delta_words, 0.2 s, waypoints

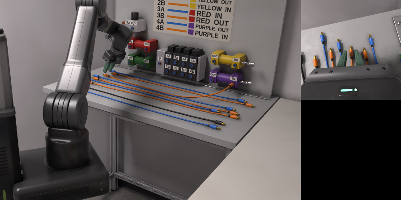R -197 525 1780, -39 87 32, 64 0 77, 24. Base. Camera 565, 1 36 93, 100 -4 0

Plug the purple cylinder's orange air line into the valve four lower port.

R down 17 tipaway 0
